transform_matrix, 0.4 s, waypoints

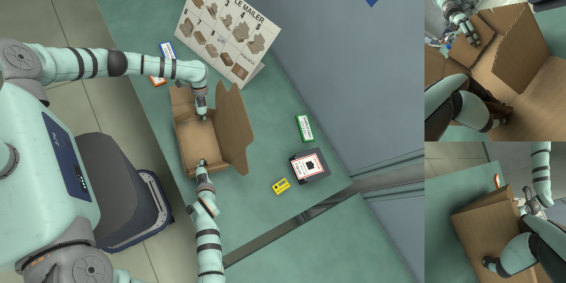R 403 -91 36, 45 18 -87, 8 97 25, 23, tips 12 28 103, 19 66 106, 3 62 102. L 490 136 19, 8 -2 -100, 20 98 0, 0, tips 8 -31 104, 17 -39 104, 4 -44 105. Base. Camera 231 -233 971, 25 24 -94, 89 -44 12
right matrix: -0.888 0.080 0.453 0.403 0.181 0.966 0.184 -0.091 -0.423 0.246 -0.872 0.036; gripper: 0.023; thumb: 0.012 0.028 0.103; index: 0.019 0.066 0.106; middle: 0.003 0.062 0.102
left matrix: -0.977 0.196 0.082 0.490 0.194 0.981 -0.021 0.136 -0.084 -0.005 -0.996 0.019; gripper: 0.000; thumb: 0.008 -0.031 0.104; index: 0.017 -0.039 0.104; middle: 0.004 -0.044 0.105
base: 0.000 0.000 0.000

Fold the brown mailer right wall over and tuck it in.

right matrix: -0.886 0.080 0.456 0.403 0.184 0.965 0.188 -0.092 -0.425 0.251 -0.870 0.028; gripper: 0.009; thumb: 0.017 0.057 0.087; index: 0.018 0.057 0.106; middle: 0.003 0.046 0.095
left matrix: -0.977 0.194 0.084 0.490 0.194 0.981 -0.017 0.136 -0.085 0.000 -0.996 0.019; thumb: 0.012 -0.046 0.099; index: 0.016 -0.031 0.100; middle: 0.004 -0.038 0.102
